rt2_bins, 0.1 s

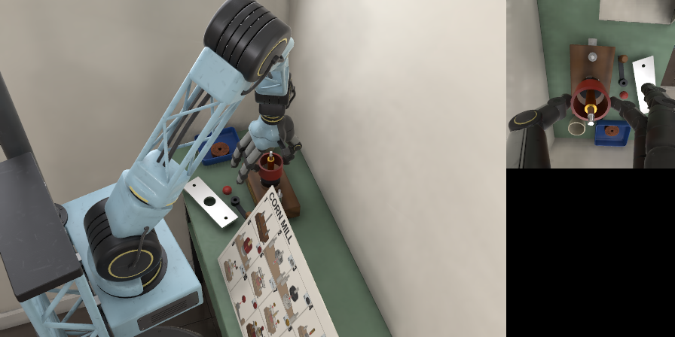R 531 204 144, 0 0 -100, -98 19 0, 62, tips 0 -44 176, 30 96 176, 0 42 178, -30 94 176. Camera -52 -772 1482, 30 56 -77, 88 -48 -1

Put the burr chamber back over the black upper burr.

0 128 128 126 128 128 128 176 128 128 128 128 128 128 128 128 128 128 128 128
